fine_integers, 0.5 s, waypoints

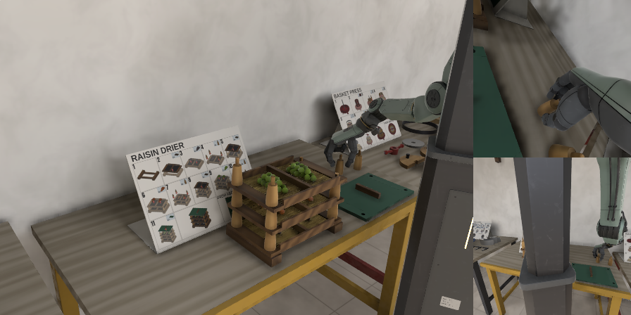R 393 418 49, 0 0 -100, -15 99 0, 38, tips 19 28 148, 31 85 150, 8 85 150, -13 49 79. Base. Camera -1239 168 782, 84 36 -41, 40 -92 1
39288,41754,4939,2292,-31325,-2,3814,1929,2763,14846,3092,8495,15003,831,8480,14957,-1348,4864,7939,0,0,0

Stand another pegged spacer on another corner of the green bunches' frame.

39302,41766,4881,2287,-31351,-20,2849,1929,3163,14846,3092,7995,15003,831,7980,14957,-1349,4865,7912,-3,-1,3
